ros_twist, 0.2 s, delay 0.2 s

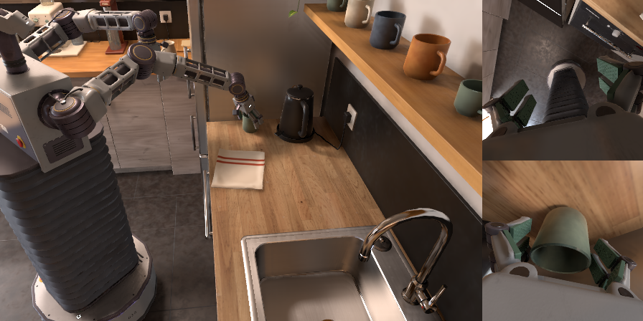R 780 -411 53, 38 -8 -92, 19 98 -1, 105. L 501 -87 278, 0 0 -100, 0 -100 0, 112. Camera -359 -1255 898, 62 49 -61, 63 -78 1

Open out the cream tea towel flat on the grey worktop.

right_twist: {linear: {x: -0.006, y: -0.001, z: 0.014}, angular: {x: 0.00, y: 0.00, z: 0.00}}
right_gripper: {position: 0.105}
left_twist: {linear: {x: 0.000, y: 0.002, z: -0.016}, angular: {x: 0.00, y: -0.05, z: -0.04}}
left_gripper: {position: 0.112}
